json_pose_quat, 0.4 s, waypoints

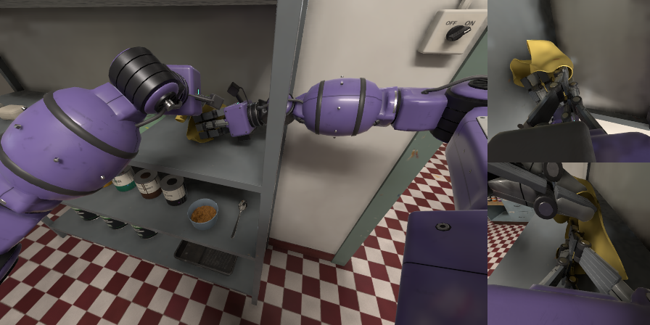R 719 -173 966, 65 69 -32, 67 -72 -20, 0. L 713 -177 1055, 77 -50 -41, 34 -22 91, 0. Camera 214 -42 1231, 68 -38 -62, -48 -87 0
{"right": {"position": [0.719, -0.173, 0.966], "rotation": [0.285, -0.777, -0.243, -0.506], "gripper": 0.000}, "left": {"position": [0.713, -0.177, 1.055], "rotation": [0.478, 0.738, 0.400, 0.260], "gripper": 0.000}}

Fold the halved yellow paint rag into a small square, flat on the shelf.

{"right": {"position": [0.719, -0.173, 0.963], "rotation": [0.286, -0.776, -0.244, -0.507]}, "left": {"gripper": 0.001}}
